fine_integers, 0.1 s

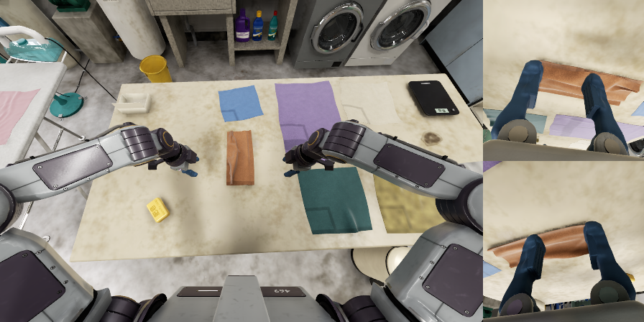R 402 -161 953, 1 24 -97, -100 0 -1, 40. L 402 167 953, 0 -24 -97, 100 0 0, 40. Base. Head 0 69. Camera 216 0 1481, 36 0 -93, 0 -100 0
40153,-16110,95342,-20837,20914,2516,3955,40193,16666,95276,20944,20874,-2534,3988,0,0,0,16,12000

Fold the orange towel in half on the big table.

40602,-15658,95092,-20837,20915,2514,3955,40643,16118,95027,20945,20873,-2537,3688,-1,-12,1,26,12000
